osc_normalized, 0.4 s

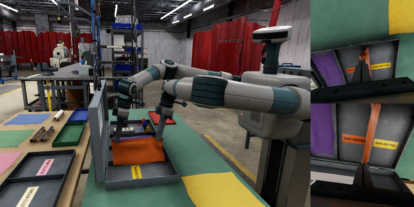R 787 -53 127, 20 1 -98, -1 100 0, 3. L 584 -55 126, 21 0 -98, 0 100 0, 2. Base. Camera 779 873 537, -18 -95 -24, -98 18 2

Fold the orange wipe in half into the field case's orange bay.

[-0.002, -0.159, -0.158, 0.004, -0.008, -0.001, 0.94, 0.004, -0.165, -0.160, 0.006, 0.003, 0.002, 0.94, 0.000, 0.000, 0.000]
